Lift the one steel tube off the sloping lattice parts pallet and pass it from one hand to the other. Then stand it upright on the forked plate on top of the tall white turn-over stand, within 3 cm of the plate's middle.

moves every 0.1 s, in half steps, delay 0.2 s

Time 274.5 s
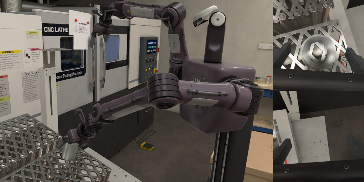C515 R444521600469584544555478580110e539481530 L428626496445569547572511568110e520541423

R498510496502490501500 L504498498500500500460
R494520494502480501500e492504494 L504498498500500500460
R495526489502472501500e489506491
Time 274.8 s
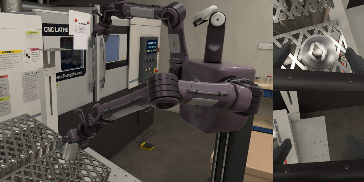C515 R443522600468584543553478582110e539481530 L428626496445569547572511568110e520541423

R496534485501468503500e491506489
R497536483499464504500e491506492
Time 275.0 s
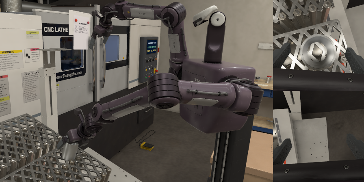C515 R442525600464584541546477586110e539481529 L428626496445569547572511568110e520541423

R501536481499464504500 L503496499500500500460
R503536478498464503500 L503496499500500500460
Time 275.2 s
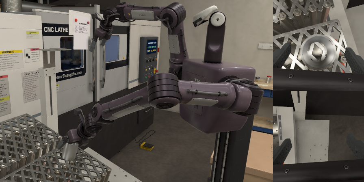C515 R441528598460583538538477590110e539482528 L428626496445569547572510568100e520541423

R506536477496464502500e493498507 L504498498502500501460
R508538477496466502500e486502503 L504498498502500501490
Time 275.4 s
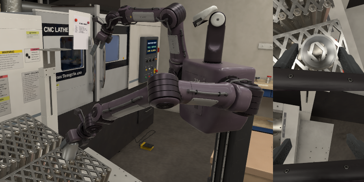C515 R441533596452583530522478595110e539482528 L428626496446569547572510568064e520541423

R509540475498466503500e487502506 L503498499500500500490
R510538471496464502500e484502509 L503498499500500500490
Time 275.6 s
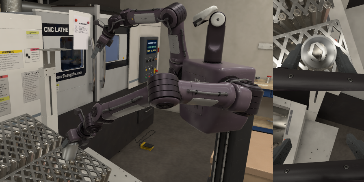C515 R441538594448583522509480598110e538482528 L428626496445569547572510568062e520541423

R514538471496464502500e480502508 L504490498
R516538472495464504500e481502511 L504480498
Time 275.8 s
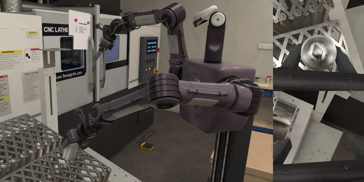C515 R442542591445582514496481598110e537482529 L428626496445569547572510568062e520541423

R518538469495464504500e477502513 L504458501
R521538468495466504500e472504513 L508438503
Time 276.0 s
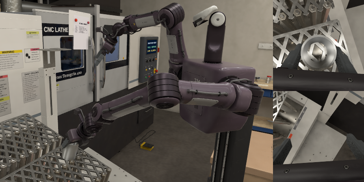C515 R443547588443582505482482597110e536482530 L428626496446569547572510568062e520540423

R523536470497466505500e474504517 L512418511501506503500
R524536468498464503500e479500524 L519410518501512503500
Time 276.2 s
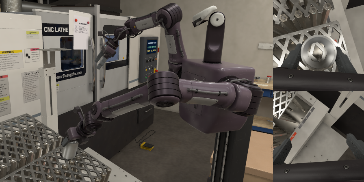C515 R444551584442581495469483594110e533482531 L428621497446569547572510568062e521537422

R523538465498464503500 L526418529499522504500
R523538465497464505500 L532434538498530506500
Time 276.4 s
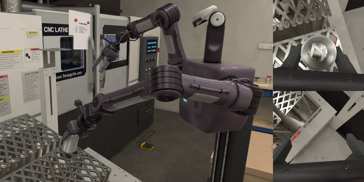C515 R446556581442580487457484589110e532482533 L430612498447569549574511566062e523531421

R522538467497464505500 L536446543498534506500
R523536465497466505500 L540452548498534506500
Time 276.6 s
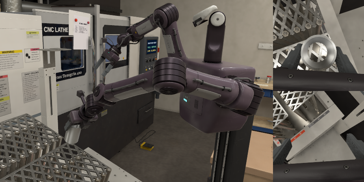C515 R448560577443579478446484582110e530482536 L433604502451569553580512559062e524527421

R526536465498466503500e480504530 L545458552498534506500
R529536464498464503500e486502539 L548464554498534506500
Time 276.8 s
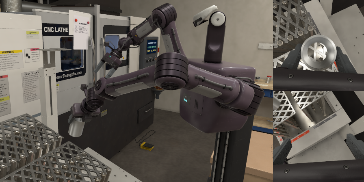C515 R450565574445578469435483574110e528482539 L436599507457568559587514547062e525524422

R529536464498464506500e483504539 L550470555498534506500
R531534465497466508500 L552476556498534506500
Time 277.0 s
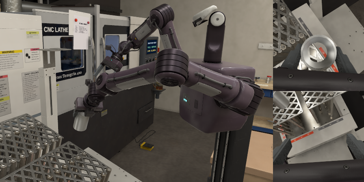C515 R453569570449577462426483565110e527482543 L441595513463568563592517535062e525522424

R532536463497466505500 L550478558500534507500
R531536465497464505500e476508539 L550482558501534506500
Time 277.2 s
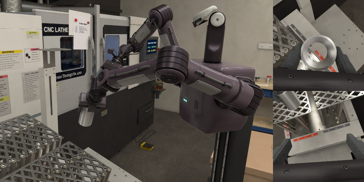C515 R456573566452575454418481554110e525483546 L446592520471568567596519523062e525521427

R532536466496464507500e485506548 L550486555499534504500
R534536467496466507500e481510540 L550488555498534506500
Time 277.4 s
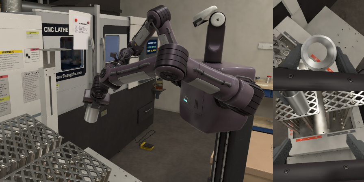C515 R459577562458573447412480543110e523484550 L452590527478568570597521510062e525520430

R533532472497470505500e475514527 L549492552498528506500
R528528476498476503500e482512527 L545494544499522504500
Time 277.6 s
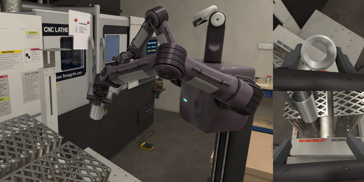C515 R462582559463571440407478531110e521485554 L456590533487568572597523497062e524520434

R522520481499484502500e491506528 L530494530501512503500
R516510487499490502500e497502522 L519496518502504501500
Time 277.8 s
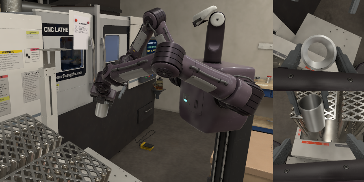C515 R465585556469570436405477521110e519486557 L462589539493569572596524486062e524520437

R510502492499494502500e497504515 L513496506
Re496504507
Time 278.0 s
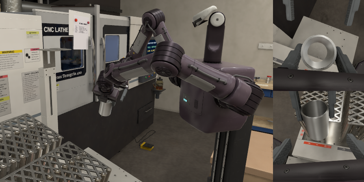C515 R466587554472569434404476516110e520485559 L464589542495569573595525483062e524520438

hold
hold
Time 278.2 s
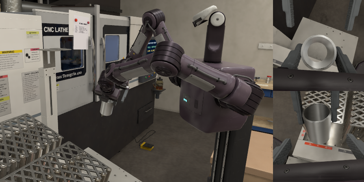C515 R467588554473569433404476515110e520486560 L465589543495568573595525483062e524520438

R499510490
R496522478502500501500
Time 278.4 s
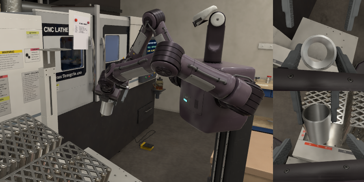C515 R467588554473569433404476515110e520486560 L465589543495568573595525483062e524520438

R490534464
R485542454
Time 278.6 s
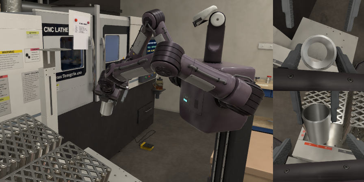C515 R466589553472569433404476515110e518487559 L465589543495568573595525483062e524520438

R487540458
R491532467
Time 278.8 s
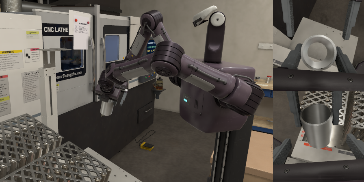C515 R464594548472569433404476514110e514489557 L465589543495568573595525483062e524520438

R496520478
R502510487
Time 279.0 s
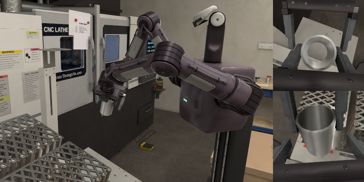C515 R462598544473569433404476514110e511491556 L464589543495568573595525483062e524520438

R504504493
hold
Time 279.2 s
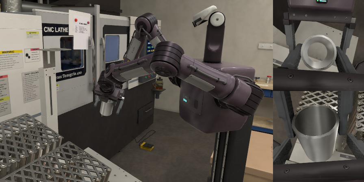C515 R462600542472569433404476514110e510491556 L464589543495568573595525483062e524520438

hold
R503496499503500499460
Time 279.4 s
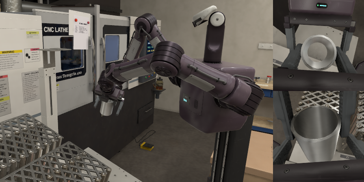C515 R462601542472569433404476514110e510492556 L465589543495568573595525483062e524520438

R503496499503500499460
R504498498500500500460
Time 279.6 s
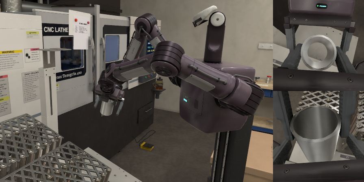C515 R462601542472570434404476514110e510491555 L465589543495568573595525483062e524520438

hold
R504498498500500500460
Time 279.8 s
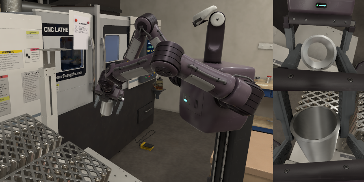C515 R462601542473570434404476514106e510491555 L465589543495568573595525483062e524520438

R503498499500500500460
R504498498500500500460
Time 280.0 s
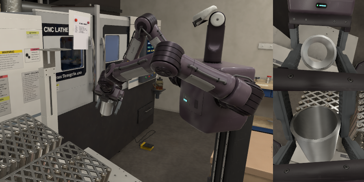C515 R462601542473570434404476514077e510491555 L465589543495568573595525483062e524520438

R504498498500500500490
R504498498500500500490
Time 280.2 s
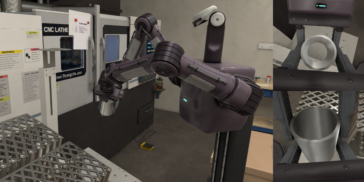C515 R462601542473570434404476514062e510491555 L465589543495568573595525483062e524520438

R504498498500500500490
hold
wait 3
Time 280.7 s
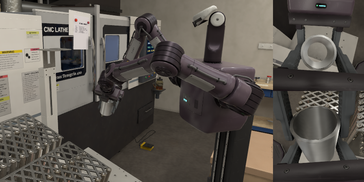C515 R462601542473570434404476514062e510491555 L465589543495568573595525483062e524520438

L504498498500502500526
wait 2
R506496499
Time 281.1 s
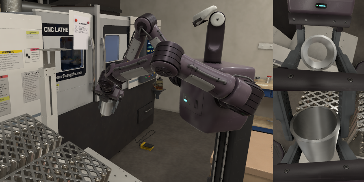C515 R461601542473570434404476515062e510492555 L465590543496569573595525482062e523520439

R504494498501500503500
hold
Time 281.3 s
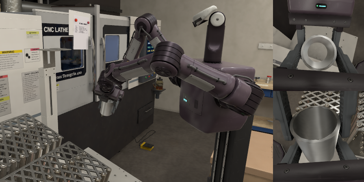C515 R462601542473570434404476514062e510492555 L464589543496568573595525482079e523520438

R502492504 L506494492500500500522
R501488513 L507484483
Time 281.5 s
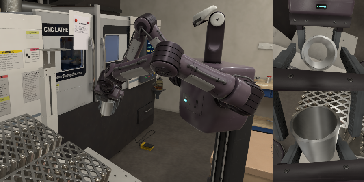C515 R462601542472570434404475514062e510491555 L465589543496568573595525482088e523520438

R497478527e505498525 L506470466
R489462541 L508460448
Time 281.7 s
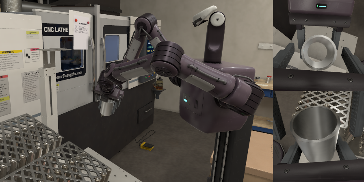C515 R461601542472570434404475514062e511491556 L465589542496568573595525482109e524519437

R481442550497504501500 L509454432
R470424552497512501500 L512456424
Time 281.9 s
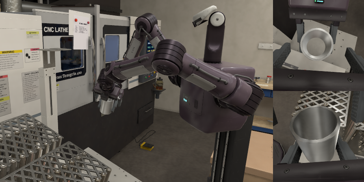C515 R461599545472570434404475514062e511491557 L465586539496568573595525482110e525517435

R463418548494522501500 L511462423
R461420541493530503500 L510470427500500500500e527482460
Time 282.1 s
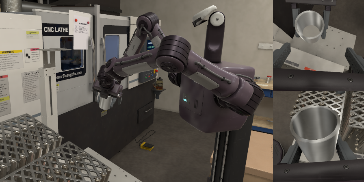C515 R457592552470569434405476517062e516488561 L465580530495568573595525482110e530513426

R457422539491534503500 L508478441
R457422536491534503500 L507486461
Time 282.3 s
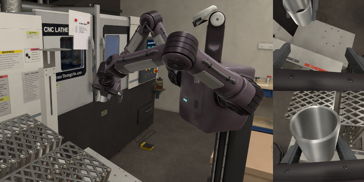C515 R452583557464568436407476527062e520486563 L466576522495568573595525483110e533510420

R457424536491534503500e514490486 L504494479
R454424537492536504500e512492482
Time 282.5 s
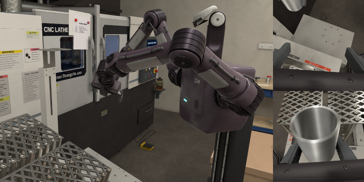C515 R447574562455565439411476540062e524484563 L467574516495568573595525483110e535509418

R453426534493534503500e509494479
R454424532491534503500e502496475 L505498496
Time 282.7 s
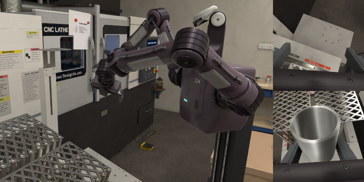C515 R442566566447563444418477552062e526483561 L467574514496568573595525482110e535509417

R454426532491536503500e493500471
R453426534492536504500e489502469
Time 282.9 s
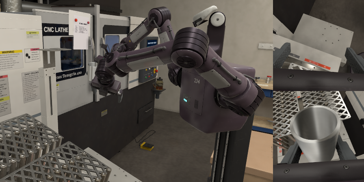C515 R436558570439561449426478563062e527482558 L467574514496568573595525482110e536509417

R451428534492534504500e491504477
R448432538493534503500e482508476
